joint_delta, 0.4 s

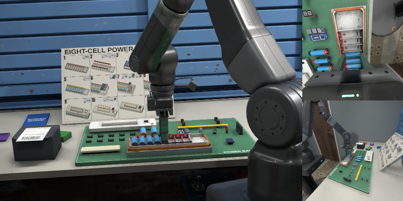R joints -23 41 98 0 40 -54, 491 116 62, 0 0 -100, -97 23 0, 44. Torso joints 474. Camera -613 470 476, 93 -27 -26, -29 -96 -4

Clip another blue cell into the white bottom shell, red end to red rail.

R510513424499563491529
